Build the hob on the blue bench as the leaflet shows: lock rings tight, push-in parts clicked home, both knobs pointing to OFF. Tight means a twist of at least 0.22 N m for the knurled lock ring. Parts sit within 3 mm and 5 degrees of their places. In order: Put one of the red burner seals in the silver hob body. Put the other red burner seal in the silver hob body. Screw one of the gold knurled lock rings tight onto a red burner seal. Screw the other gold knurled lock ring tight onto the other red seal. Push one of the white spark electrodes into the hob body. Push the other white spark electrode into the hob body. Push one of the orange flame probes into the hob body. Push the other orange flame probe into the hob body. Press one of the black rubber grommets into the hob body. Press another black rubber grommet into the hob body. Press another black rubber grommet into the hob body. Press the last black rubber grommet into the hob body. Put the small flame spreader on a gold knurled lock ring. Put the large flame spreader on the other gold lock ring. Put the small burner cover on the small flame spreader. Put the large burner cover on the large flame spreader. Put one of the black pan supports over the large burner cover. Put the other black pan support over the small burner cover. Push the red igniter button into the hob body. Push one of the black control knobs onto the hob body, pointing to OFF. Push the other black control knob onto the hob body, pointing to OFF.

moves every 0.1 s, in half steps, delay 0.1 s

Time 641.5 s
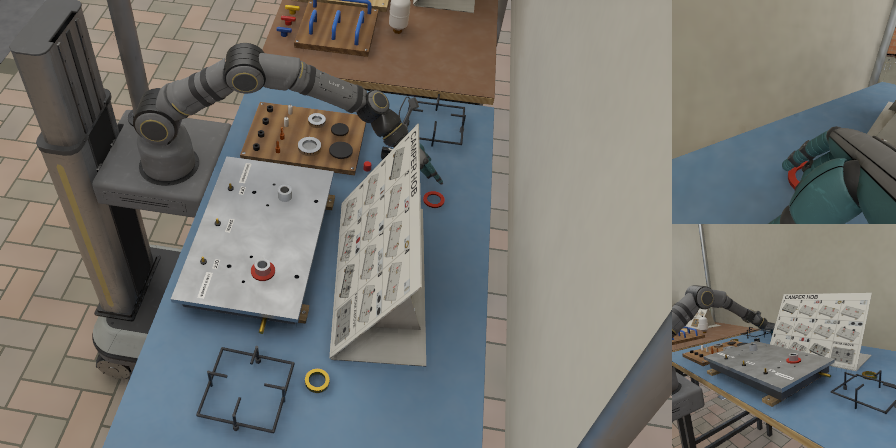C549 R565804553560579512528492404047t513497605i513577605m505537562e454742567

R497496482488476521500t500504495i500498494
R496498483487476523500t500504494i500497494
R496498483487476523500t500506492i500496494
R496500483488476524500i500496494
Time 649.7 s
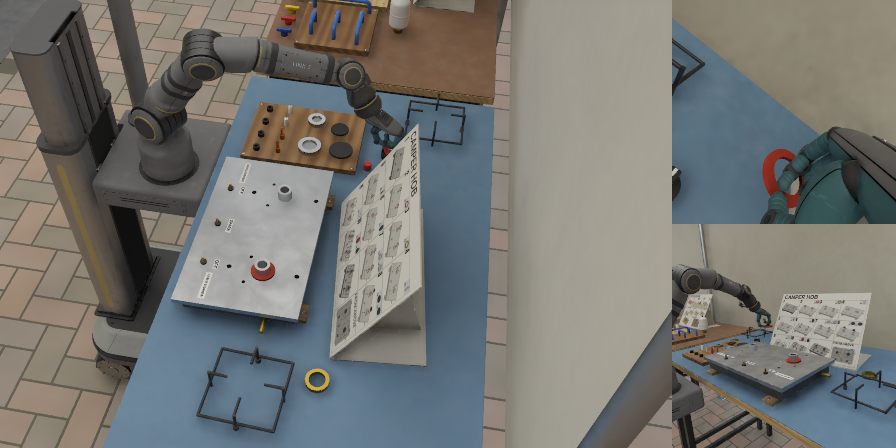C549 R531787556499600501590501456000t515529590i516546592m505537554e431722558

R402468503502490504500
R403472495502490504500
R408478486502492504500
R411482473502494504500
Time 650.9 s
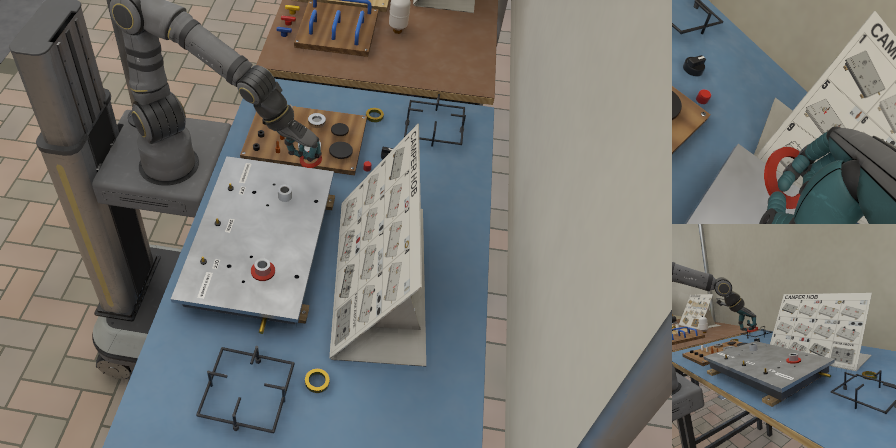C549 R483782535495600504593506465000t515529590i516545591m505537554e397715582

R433522443
R450536454500498503500
R471542469
R485536480
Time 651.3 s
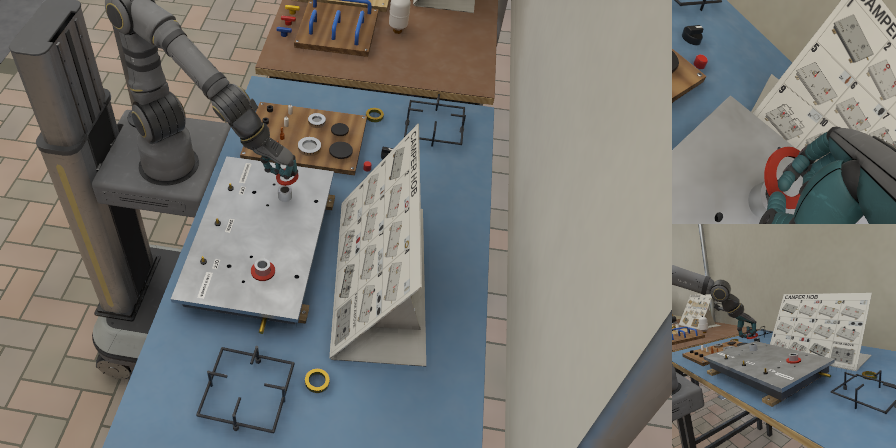C549 R472787527494600505594507466000t515529590i516545591m505537554e395715581

R495522491
R498510496
hold
hold
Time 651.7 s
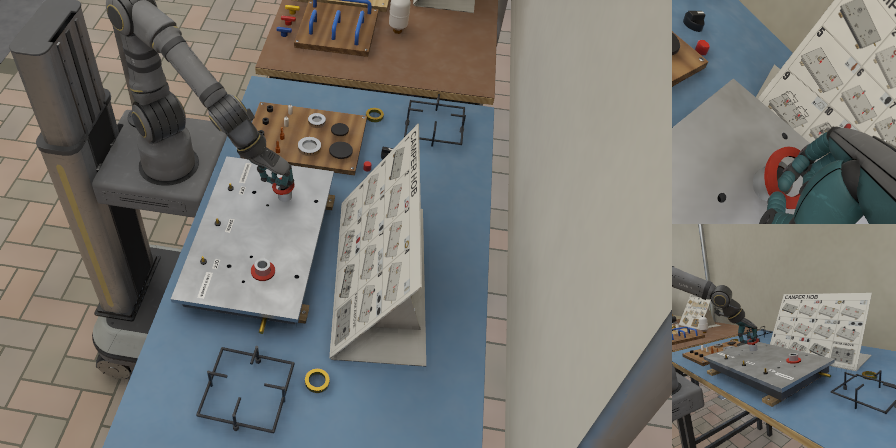C549 R471790525494600505594508466000t515529590i516545591m505537554e396715580

hold
hold
R504500498
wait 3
R503500500500500503500
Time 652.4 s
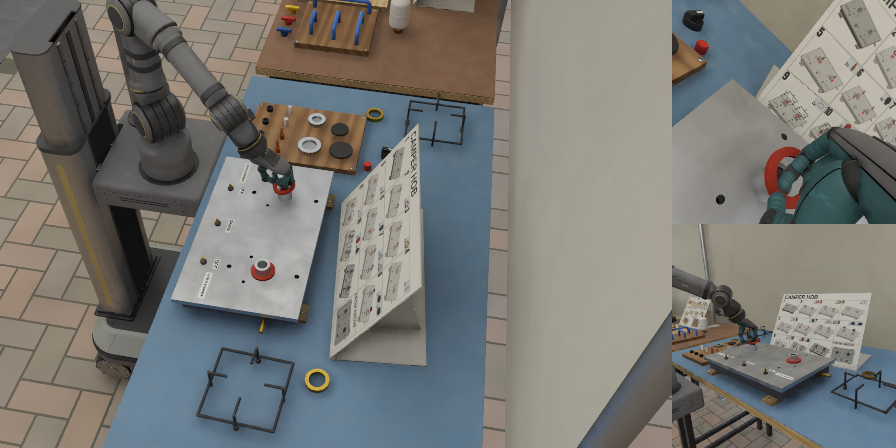C549 R472790525494600505594508466000t515529590i516545591m505537554e396715580

R503500500502500507500
R503500500503500515500
R504500498505500522500
R506500499507500529500
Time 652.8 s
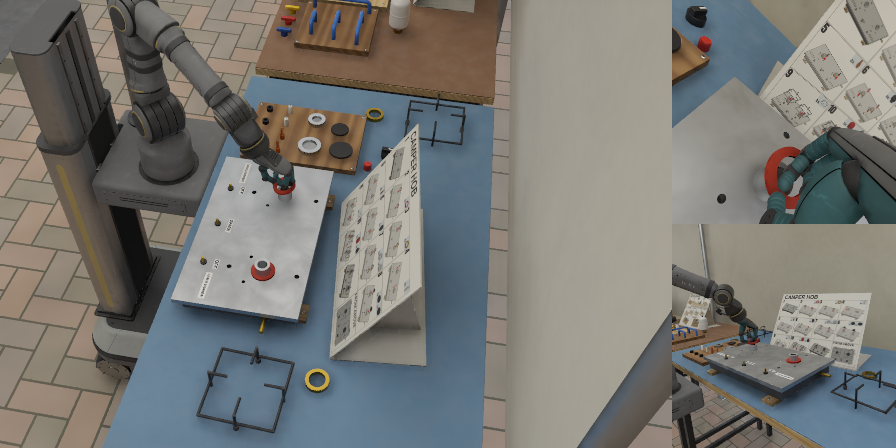C549 R472790525486599506593516466000t515529590i516545591m505537554e398714578

R506500499507500529500
R504500501507500529500
R504500501506498528500
R506500499505498522500
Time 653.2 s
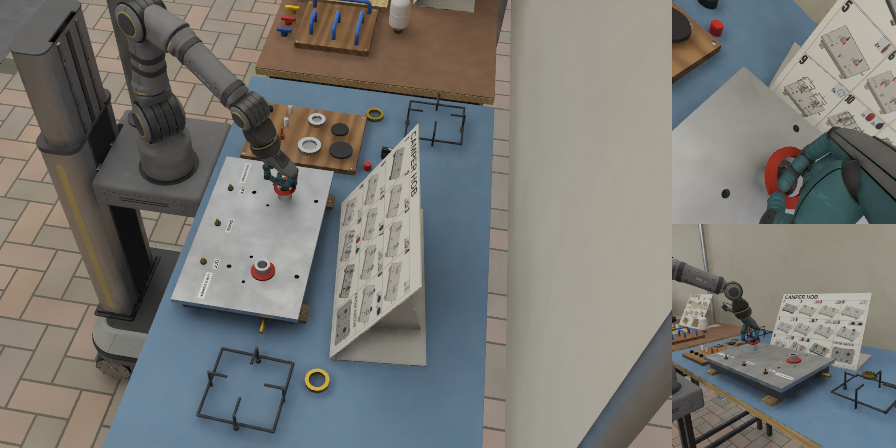C549 R472790526468594511588534468000t515529590i516545591m505537554e404714572

R504500498503500515500
R503500500
R500500500500500503500
R500500500
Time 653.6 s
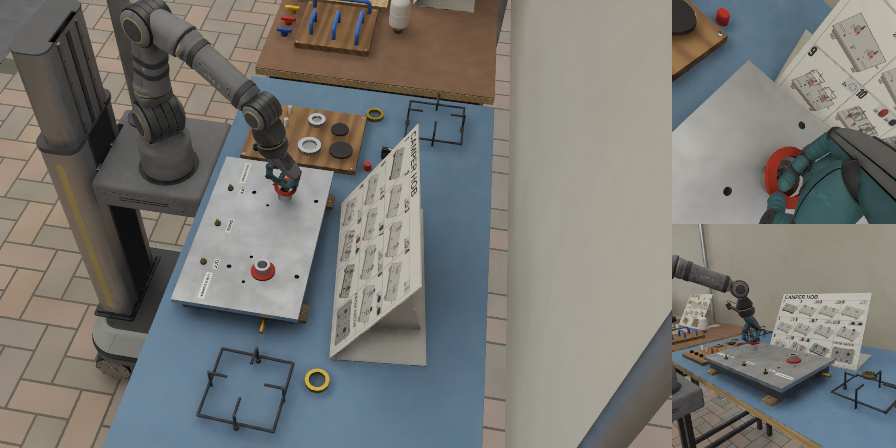C549 R472790526461591512586541468000t515529590i516545591m505537554e406714569

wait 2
R501504498
R501506498
R500508500
R498508499
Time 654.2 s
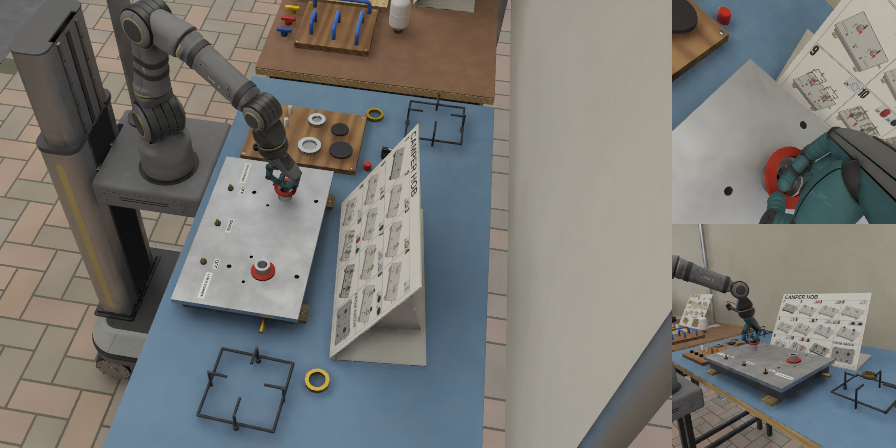C549 R472791526461591512586541469000t515529590i516545591m505537554e406714569

R498506499
R501504498
R501504498
R500504500
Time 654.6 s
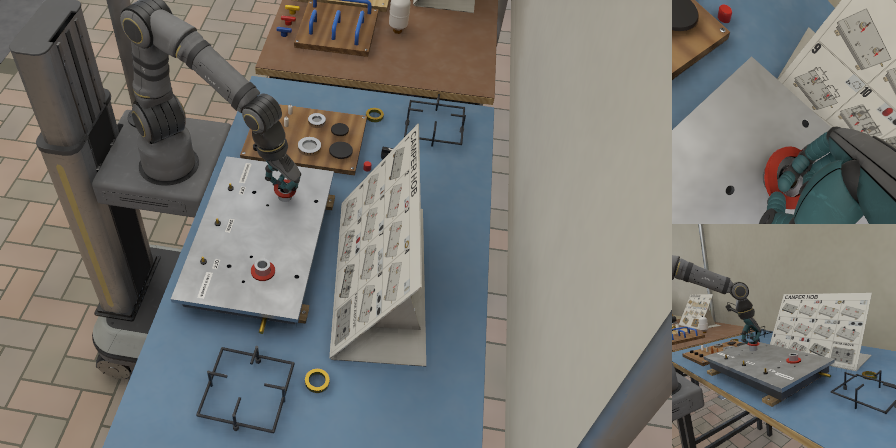C549 R472791526461592512586540468000t515529591i516545591m505537554e406714569

R500504500
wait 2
R500504500502500504500
R501502498504500508500
R501502498504500511500
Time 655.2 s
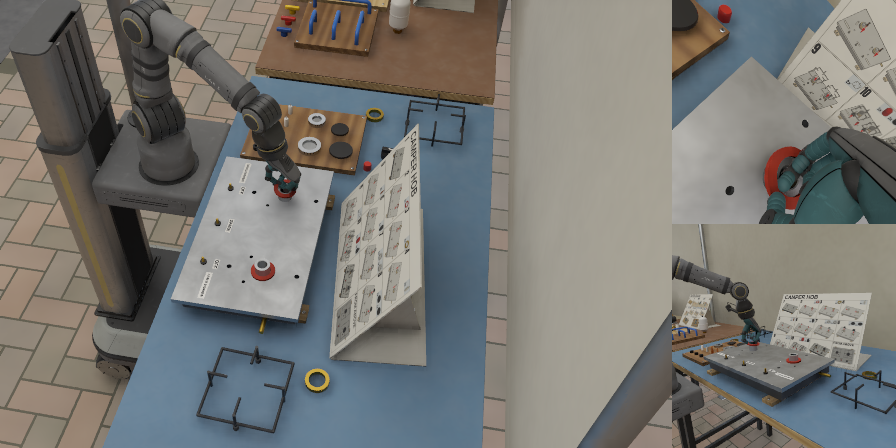C549 R472791526461591512586541469000t515529590i516545591m505537554e406714568

R501502498502500510500i500498499
R501504498502500507500t500501500i500499500
Rt500499500i500501500
R500504500t500498500i500502500
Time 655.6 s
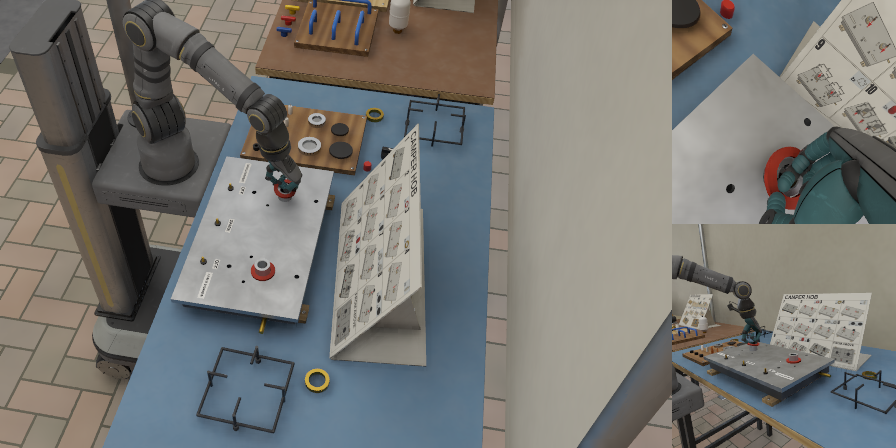C549 R472791526457589513584545469000t515528591i516544591m505537554e408714567

Rt500498500i500503500
R500504500t500497500i499504500
Rt500497500i499506501
Rt500499500i499507501
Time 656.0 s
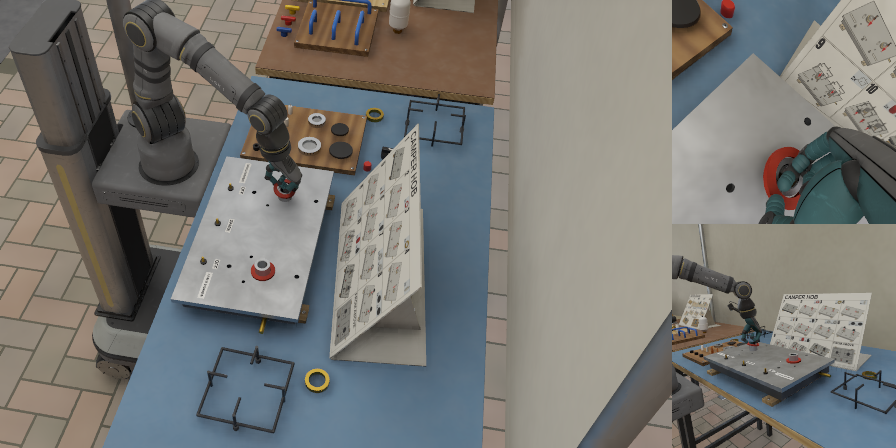C549 R472791526456589514584546469003t515526591i516545589m505537554e408714567

Ri499507502
Ri498508503
hold
Ri498509503
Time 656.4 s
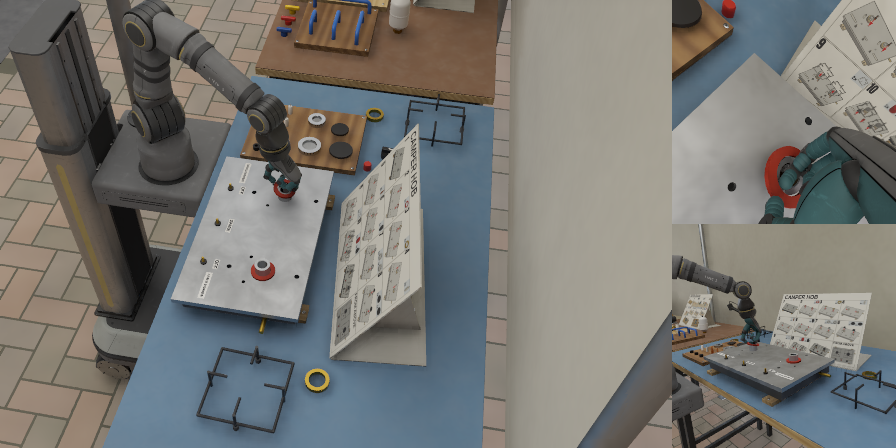C549 R472791526456589513584546469004t515525591i516546589m505537554e408714567

Ri498509503
Ri498509503
Ri498509504
Ri498510504
hold
R504500498500500500500i498510503
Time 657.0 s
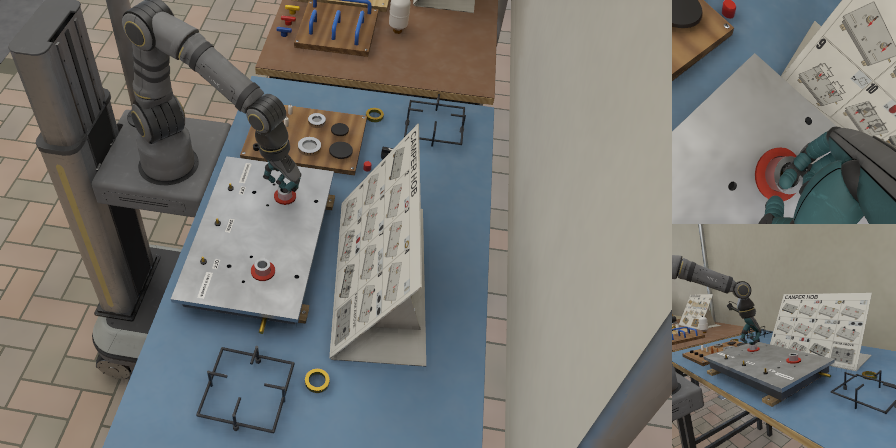C549 R471791526457589513584545469005t515525591i516548590m505537554e408714567

R503492500501500498500i498511503
R499478504501500496500i498510503
R496466507499500492500
R495456509498500490500i500502500m500500501
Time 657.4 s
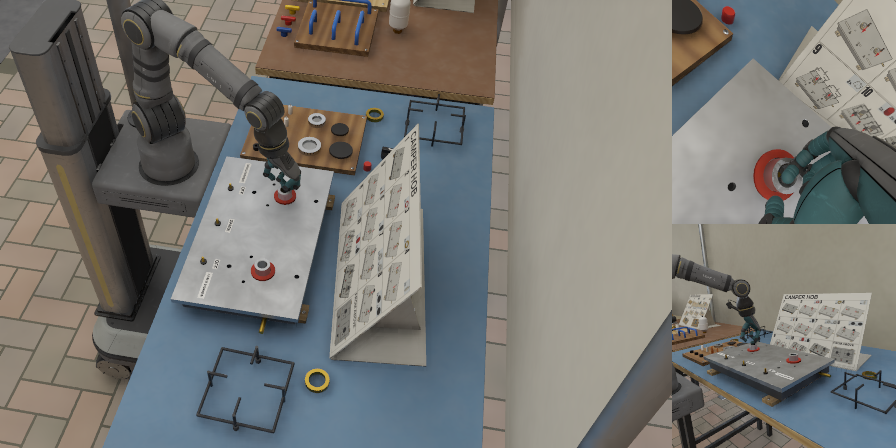C549 R471787527460590513585543469009t515525591i514558593m505537554e405714570

R492456509498500490500i501496499m500499504
R495464506499500492500t500501500m500499506
R496476505i501496499m500499506
R499488502i500498499m500500505
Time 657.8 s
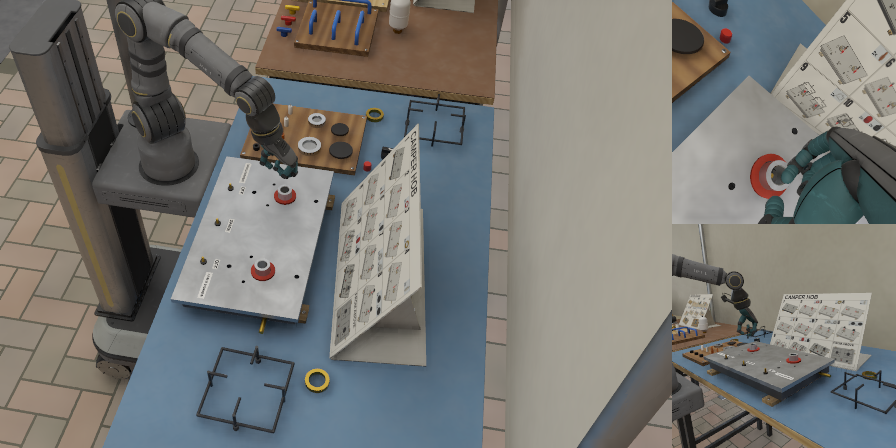C549 R470781528465593512587537469007t515526591i515554592m505536559e402714575

hold
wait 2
Rt499499501i500501502m500500501
Rt500493507i499508509m499501508
Rt499480513i501521513m498512529
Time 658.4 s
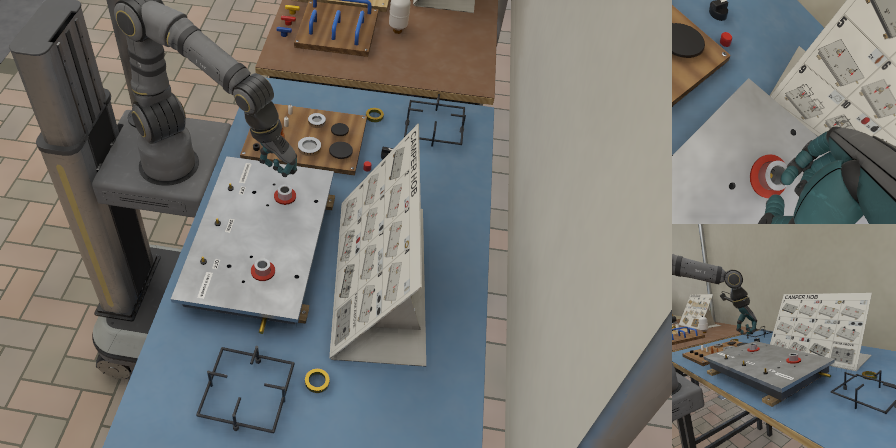C549 R470780528465593512587537469007t515526591i515554593m505536563e402714575

Rt499471512i504530510m499531540
Rt500473506i504526503m500549532
Rt499482500i505515499m501538515
Rt499491499i503506499m502523502
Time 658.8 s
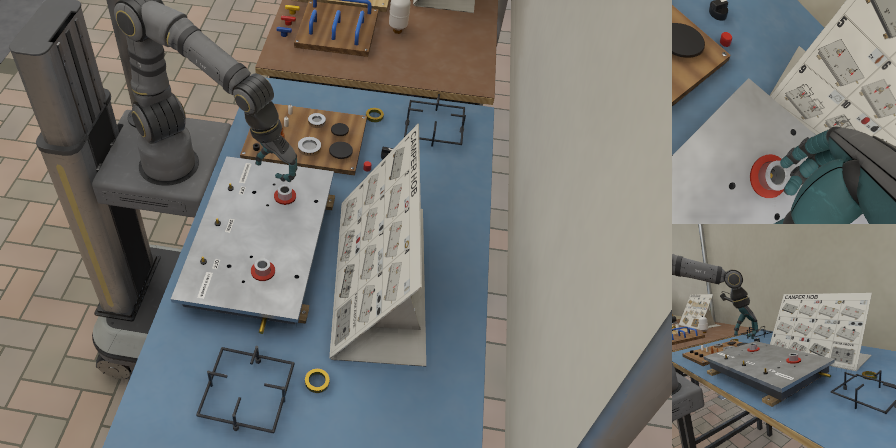C549 R470780528465593512587537469070t514496605i518586605m504573605e402714575

Rt498495499m501511500
hold
R503500500t500501500i500498501m500502500
R505498507500500497500t501500500i500499500m500501499
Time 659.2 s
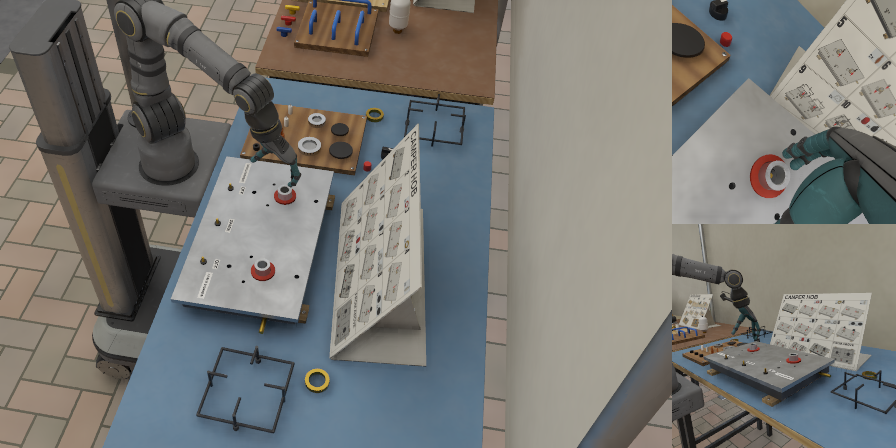C549 R470780528465593512587537469081t512490603i520589604m505589606e402714575

R509498520498500496500t500501500i500499500m500499499
R517498542498500493500
R525498564496500489500t500501500i500499500m500498500
R531496579496498486500i500499501
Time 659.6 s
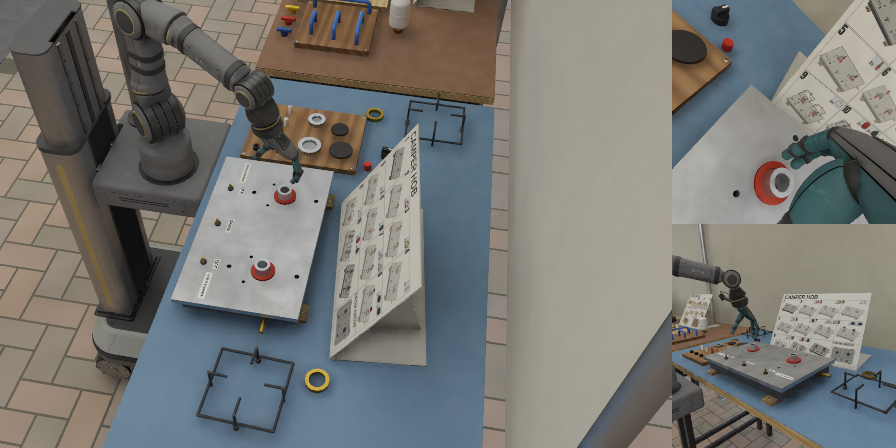C549 R472780533467594511588534469081t513491603i520588604m505588605e399714578

R530496587496498483500t500502501i500498501m500498501e472508547
R533496589496498483500
R535496590496500483500t500503501i500498500m500498500
R536494592496498483500
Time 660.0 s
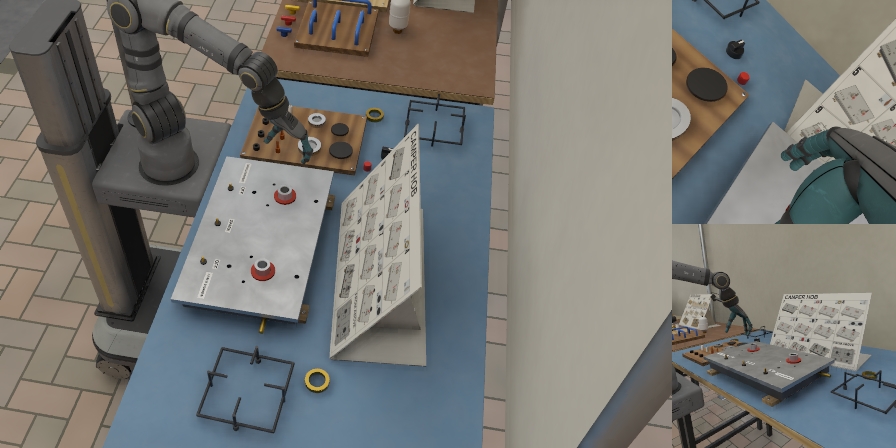C549 R478779549477597507592524468081t513492604i520586605m505586606e394716586

R533494589497498485500t500502500i500499500
R531494588497498485500t500503500i500499500m500499500
R531496582497498485500t500506501i500497501m500497500
R525496567497498487500t500501500i500499500m500499500
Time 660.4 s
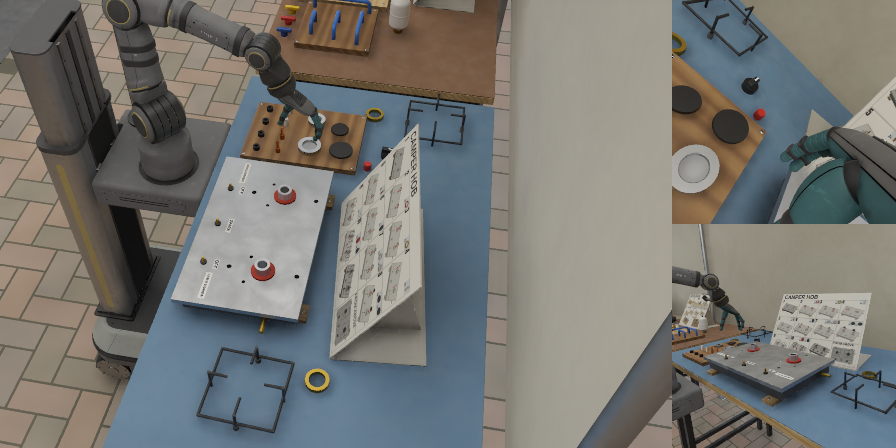C549 R485778566487599504594514469075t513496605i520584605m505584605e391717590

R517498545499500492500t500499500i500499500m500499500
R511498522
hold
R503500500
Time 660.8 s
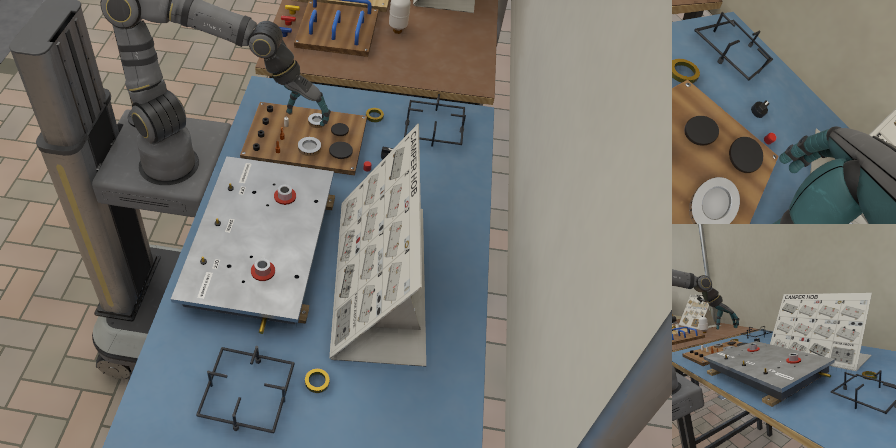C549 R488778574491600503595509469074t513496605i520583606m505583605e390718592

hold
hold
R509502505
R519506515498500499500t500501500i500499500m500499500
R537512530500502497500t500503500m500498500
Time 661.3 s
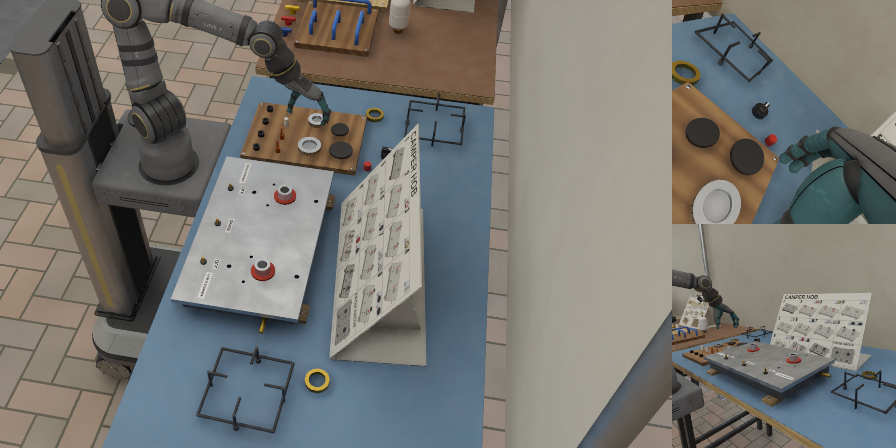C549 R489778574491600503595509469074t513496605i520582606m505583605e391718591

R551516545498504496500t500501500i500499500e542496499
R564522555498506496500t500502500i500499500m500498500e558496496
R569524561498506496500t500504500i500497500m500497500e565498496
R572522564499506494500t500501500i501500500m500499500e568500502
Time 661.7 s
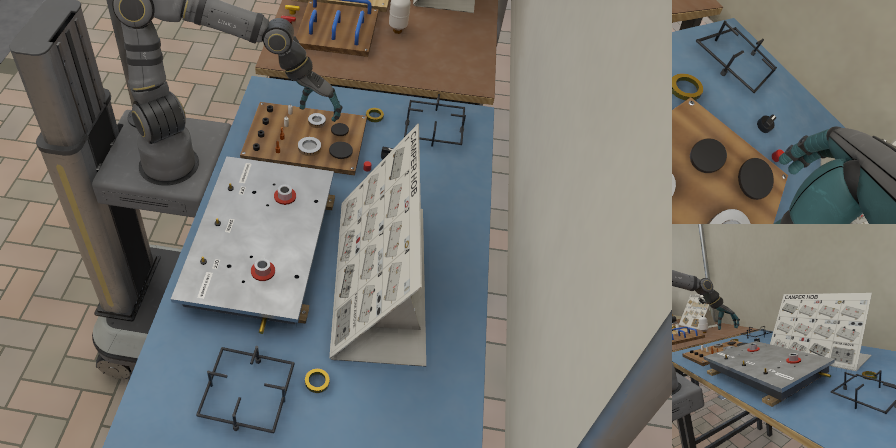C549 R498782583493600502594507466070t513499605i520581606m505581605e401717590

R573518565499506494500t500504500i500498500m500497500e567512526
R573518565499506494500t500499500i500499500m500499500
R570522565499506494500t500500499
R570524565499506494500t500502500m500498500
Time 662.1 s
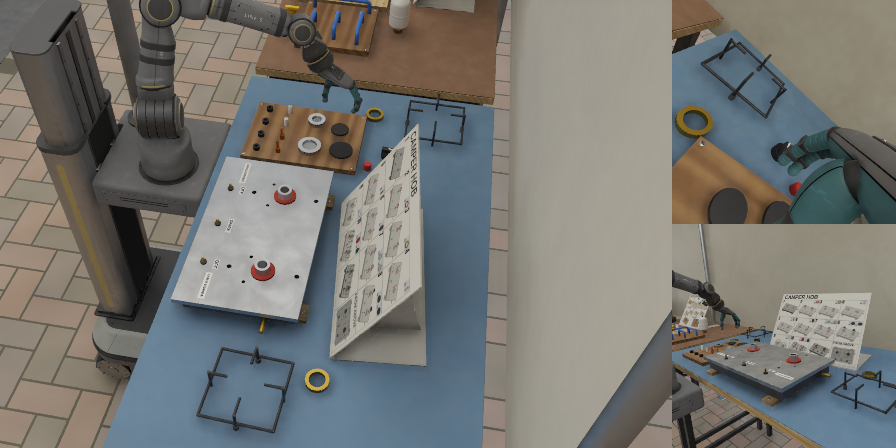C549 R511785595496600501593504462065t513501605i520579606m505578605e413721598

R569524561499506494500t499500500i500499500m500499500
R568528559499506494500
R566536552t500499500
R557548541500502497500
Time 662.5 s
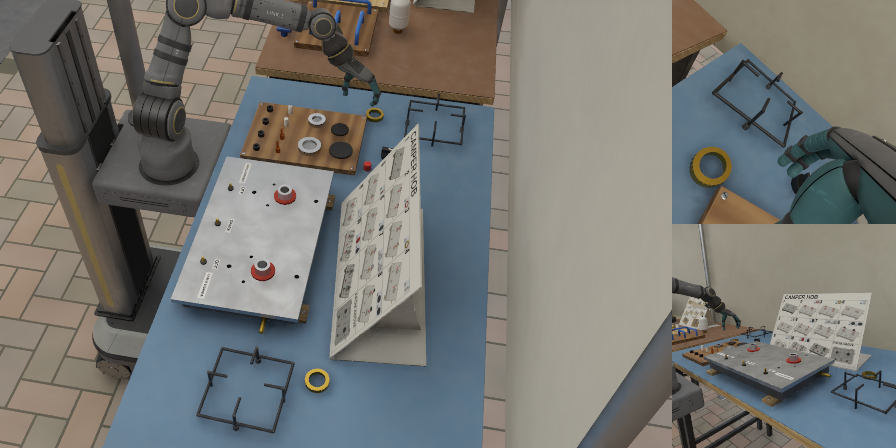C549 R524790606499600500591501459064t512501605i520578606m505577605e424730609

R547558528
R533550517
R521536509
R510518503
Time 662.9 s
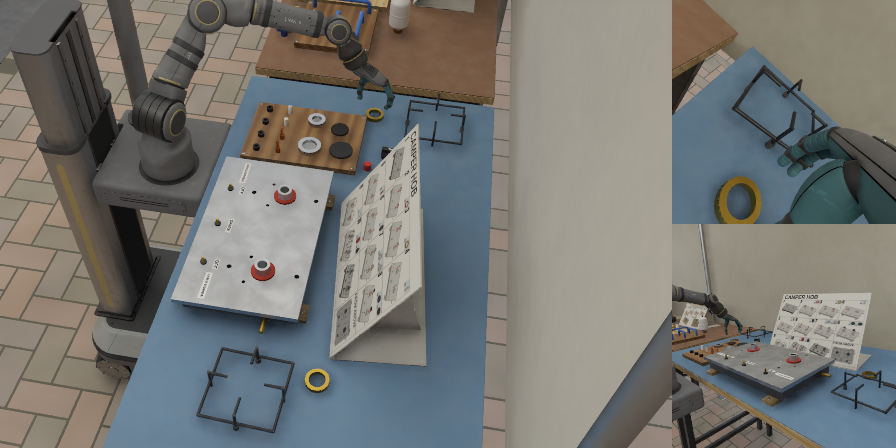C549 R532799612500600500591500458064t513501605i520578606m505577605e431738612

hold
hold
hold
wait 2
R500498497
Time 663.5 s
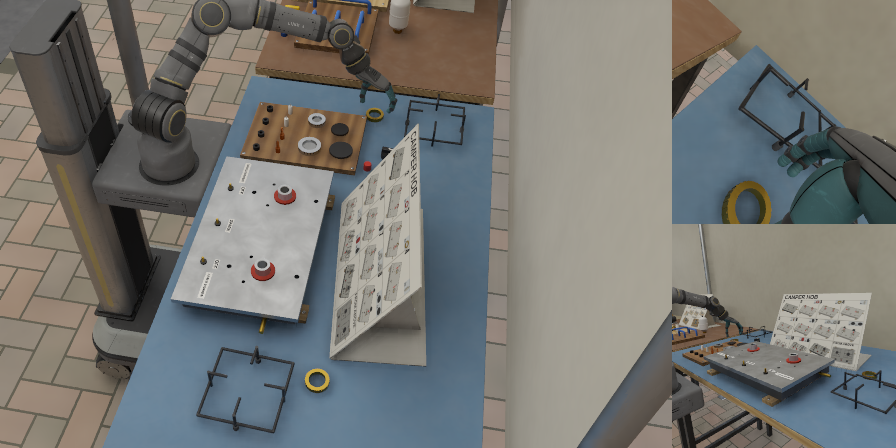C549 R533801612500600500591500458064t513501605i520578606m505577605e431738613

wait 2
R498500499
R498504499t500501500i500499500
R498512499t500503500m500498500
R500518497t500501500m500499500
R500522500t500502500i500499500m500498500
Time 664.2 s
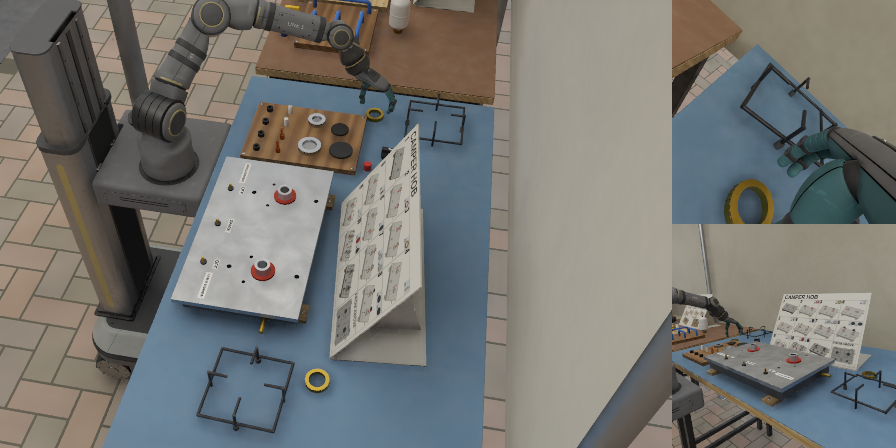C549 R532803612500600500591500458061t513503605i520577606m505576605e431739613

R500524500t500505500i500497500m500497500
R500524500t500501500i500501500m500499500
R500522500t500499500i500499500
R500516500m500501500
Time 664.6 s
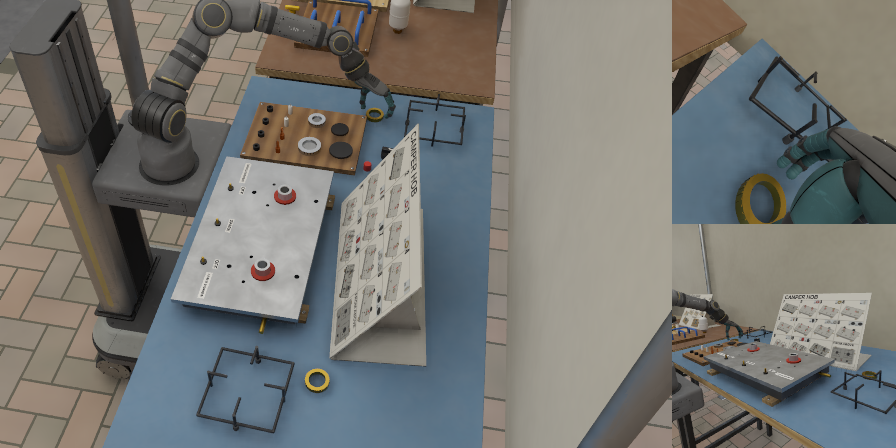C549 R532807613500600500591500458058t513504605i520576606m505575605e432741614

R500512500i500499500
hold
hold
hold
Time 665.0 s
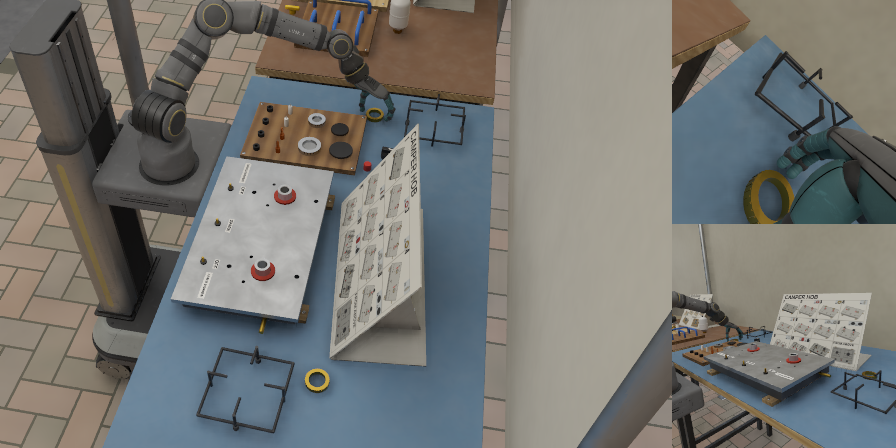C549 R532809613500600500591500458059t513503605i520575606m505575605e432741615

hold
R500500497
hold
R500502497
hold
R501502498
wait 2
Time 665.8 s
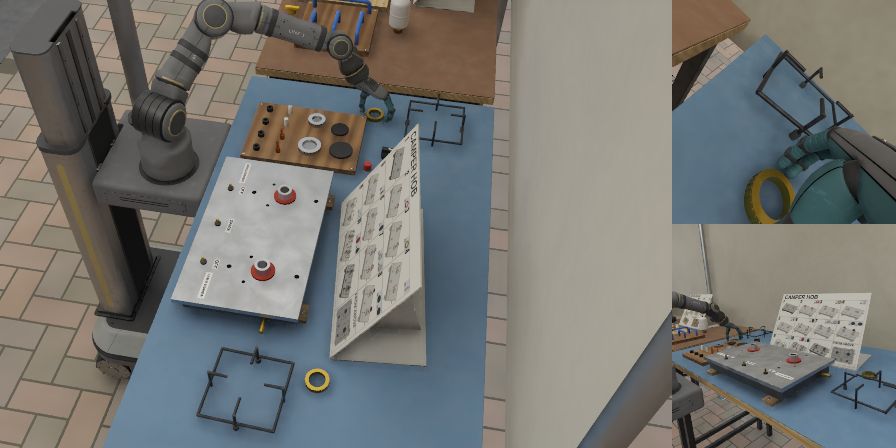C549 R533809613500600500591500458059t513503605i520575606m505575605e432741615

R498500499
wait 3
Rt500501500i500498500m500497500
Rt500504500i500496500m500495500
hold
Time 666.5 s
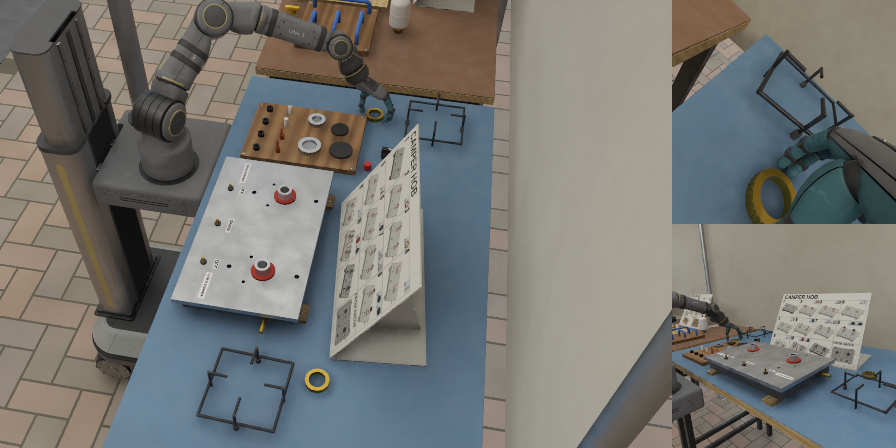C549 R532809613500600500591500458058t513504605i520574606m505574605e432741615

Ri500496500m500495500
Rt500503500i500496500m500495500
Rt500504500i500496500m500495500
Ri500496500m500495500
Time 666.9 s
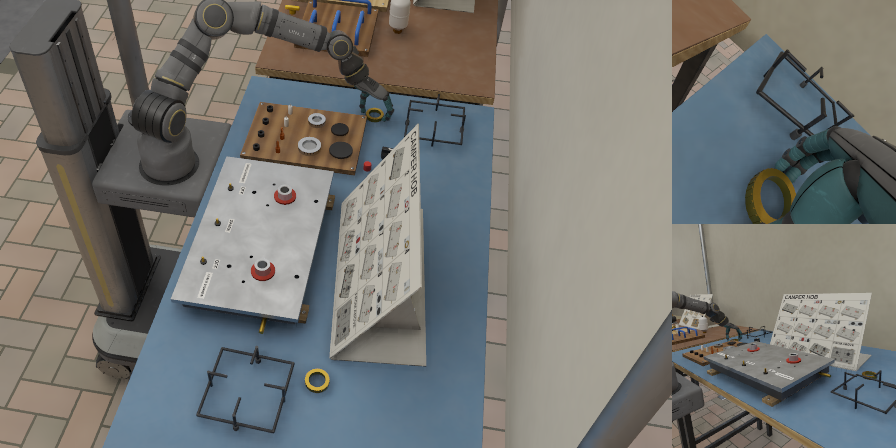C549 R532809613500600500591500458048t513508605i520569606m505568605e432741615

Rt500503500i500495500m500495500
Rt500504500i500495500m501500500
Rt500499500i500495500m500501500
Rt500500499i500499500m500499500
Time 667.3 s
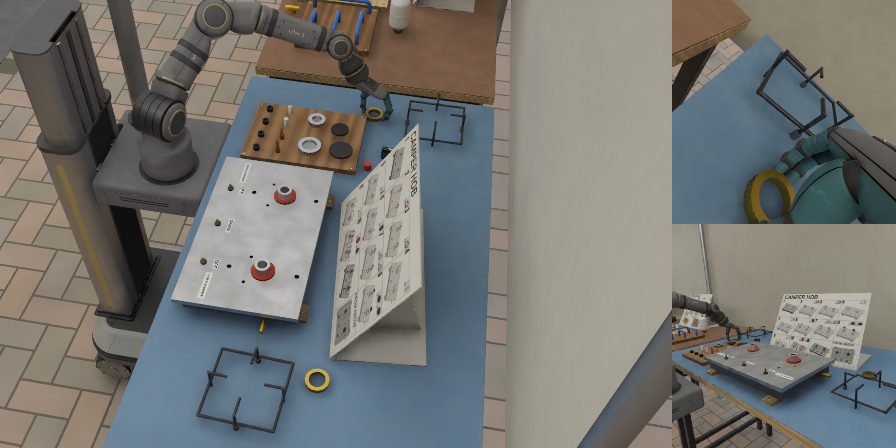C549 R532809613500600500591500458043t513510605i520565606m505565605e432741615

Rt500509499i500495499m500494499
Rt501520497i499492498m500490497
Rt502526495i499488497m500488496
Ri499489498
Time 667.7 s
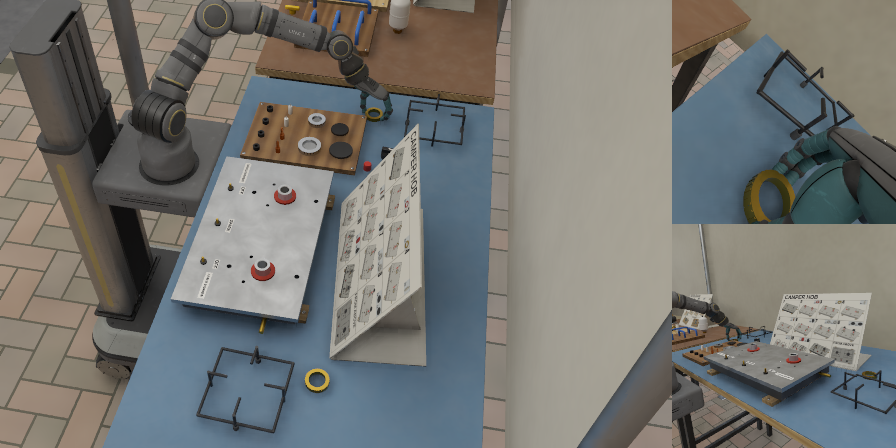C549 R532809613500600500591500458040t513511604i520563605m505563605e432741615

Rt502526495i499487498m500487497
hold
hold
R501492498
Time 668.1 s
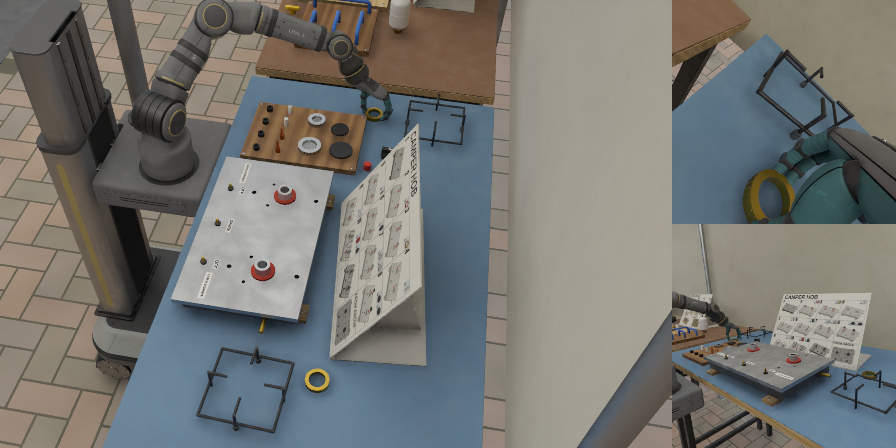C549 R532809613500600500591500458039t513511605i520563606m506563605e432741615

R501486498
R501476498
R501470498
R501462498
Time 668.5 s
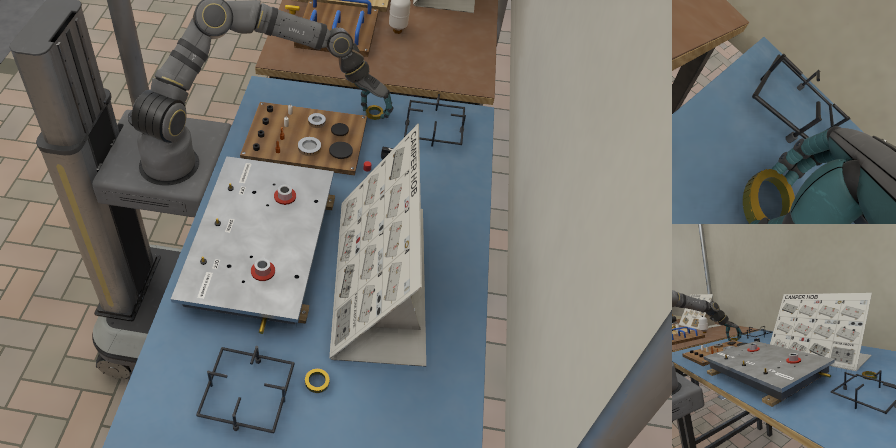C549 R533806613500600500591500458039t513511605i520563606m506563605e432740614

R500458497
R500456497
R498460499
R498472499
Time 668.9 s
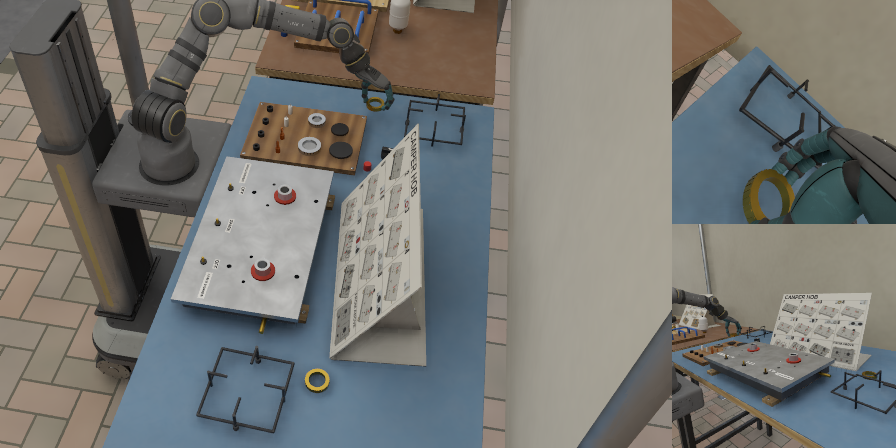C549 R532799613500600500591500458039t513511605i520563606m506563605e431738613

R498486499
hold
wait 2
R500500497500502500500t503526494i498487497e498510512
Re495524525
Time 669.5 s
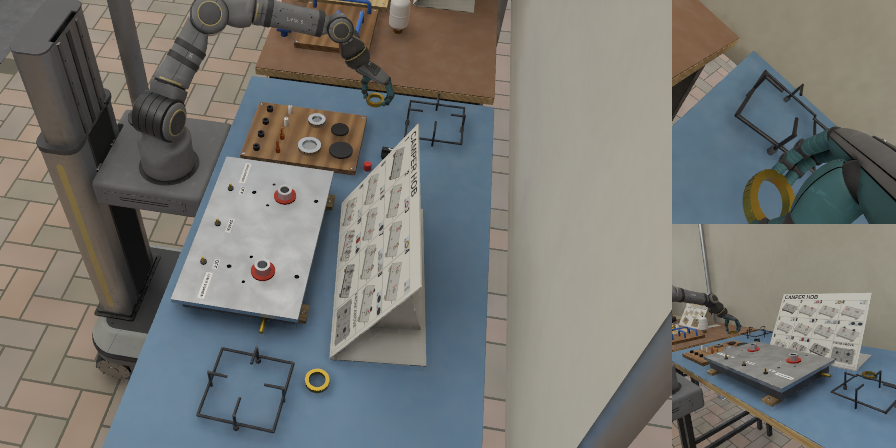C549 R532797613500600500591500458039t513511605i520563606m506563605e430738613

Re495534535
Re495540535
R497494495500496500500e491526526
R490490487500492500500e487502510
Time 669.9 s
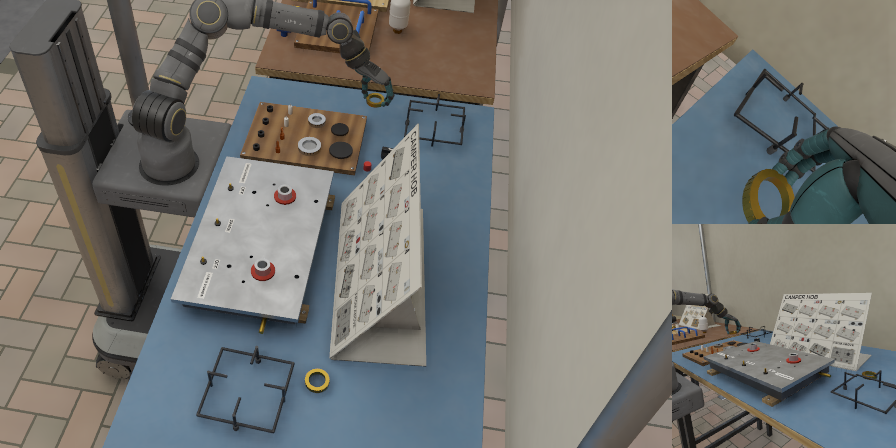C549 R532797613500600500591500458039t514511605i520563606m506563605e429744619

R480478468500484500500e478468489
R467466449502476501500
R455458432502468501500
R448454424500462500500
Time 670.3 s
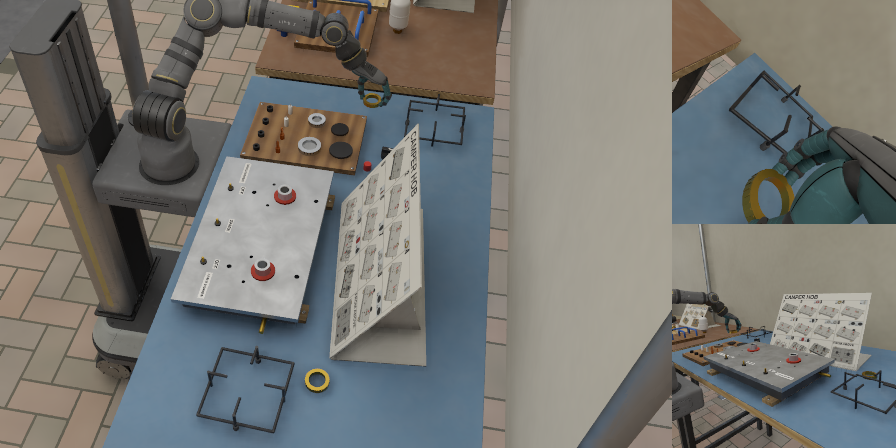C549 R528793607500600501595500468039t514511605i520563606m506563605e423735614

R448454421500460500500
R450456423500460500500
R452464427500460503500
R455472432499460502500
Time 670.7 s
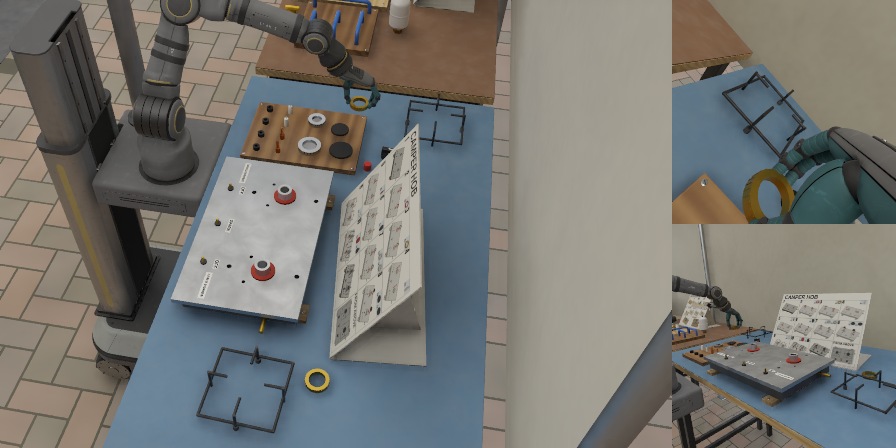C549 R519785593500600501600500493039t514511605i520563606m506563605e415720597

R461480437499458502500
R464486442500458500500
R466494444500458503500e482484405
R465498445500458503500e488494446
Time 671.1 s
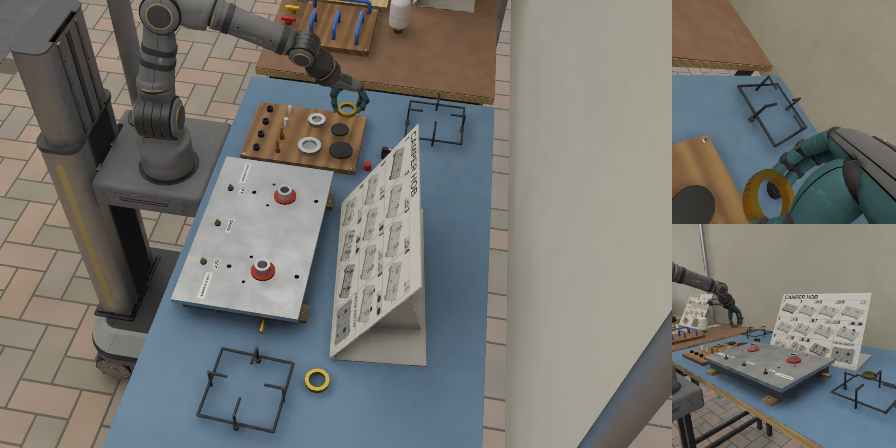C549 R511781582500600500598500519039t514511605i520563606m506563605e410715576

R465498448500458503500
R467494452500456500500
R467494449500456500500
R468494448501456498500
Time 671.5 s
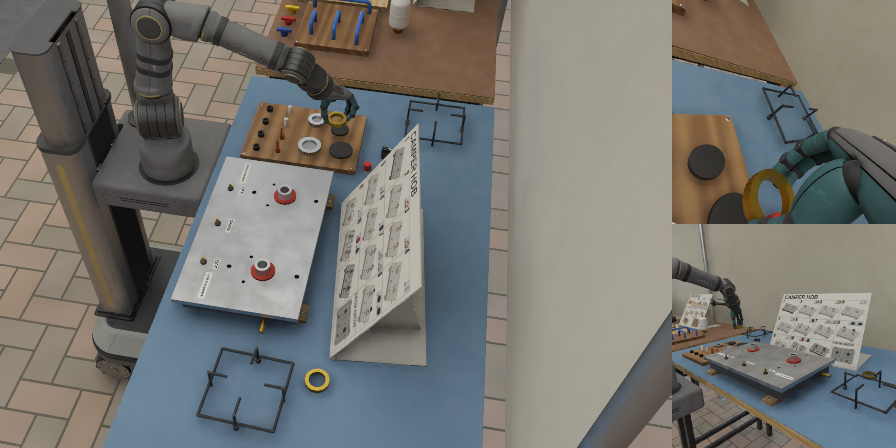C549 R505781572499600500589501545039t514511605i520563606m506563605e409714573

R466496447500458500500
R468496448500458500500
R468496448500458500500
R469498449500458500500
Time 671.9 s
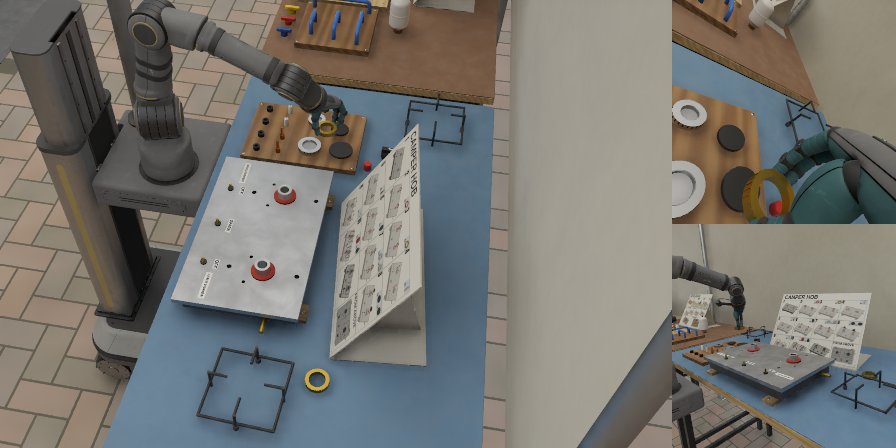C549 R499780563500600500574500567039t514511605i520563606m506563605e409715565

R468498448499458502500
R469498449499458502500
R469498449500458503500
R469498449500458500500
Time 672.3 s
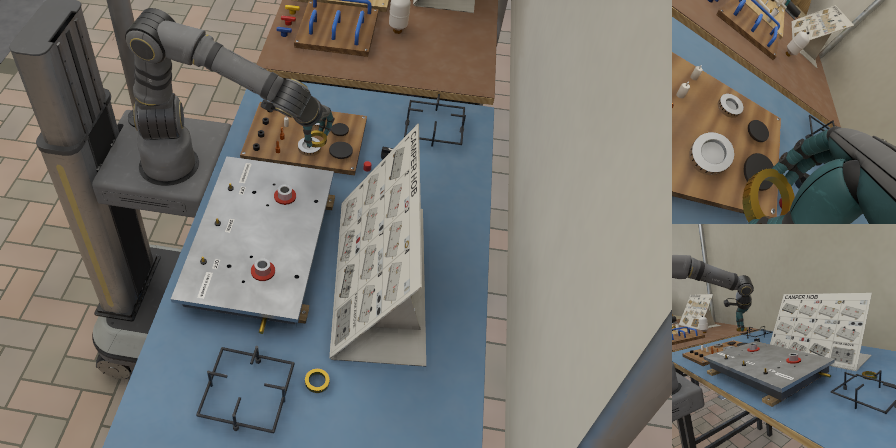C549 R493780554500600500553500585039t514511605i520563606m506563605e410717555

R469496449500456500500
R467496449500456500500t501526494
R468496448502458501500
R468496448499458502500
